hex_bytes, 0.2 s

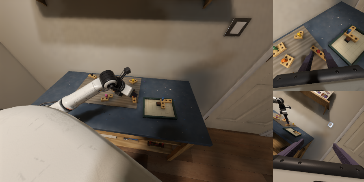R 467 282 -90, -5 7 100, 91 -40 8, 128. L -27 463 431, 35 82 46, 79 0 -61, 46. Base. Head 33 46. Camera 526, 0 71 70, 100 0 0

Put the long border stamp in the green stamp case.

80080080080080080000080A8088BE800800800A4C800800800800800
